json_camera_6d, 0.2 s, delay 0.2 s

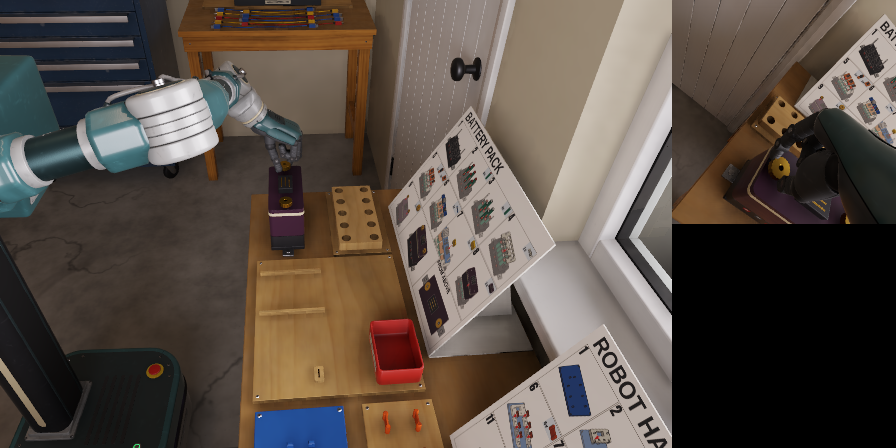R -114 -135 1128, -3 76 65, 98 -11 17, 3, tips 3 34 125, 26 60 126, 7 45 70, -10 42 62, -22 41 56. Camera 758, 2 -76 -65
{"arm": {"position": [-0.114, -0.135, 1.128], "rotation": [-0.197, -0.643, 0.741, 0.980, -0.109, 0.166], "gripper": 0.003, "thumb": [0.003, 0.034, 0.125], "index": [0.026, 0.060, 0.126], "middle": [0.007, 0.045, 0.070], "ring": [-0.010, 0.042, 0.062], "little": [-0.022, 0.041, 0.056]}}

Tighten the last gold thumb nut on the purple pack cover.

{"arm": {"position": [-0.114, -0.134, 1.128], "rotation": [-0.196, -0.642, 0.741, 0.980, -0.108, 0.166], "gripper": 0.000, "thumb": [0.017, 0.040, 0.121], "index": [0.017, 0.054, 0.123], "middle": [0.007, 0.045, 0.070], "ring": [-0.010, 0.042, 0.062], "little": [-0.022, 0.041, 0.055]}}
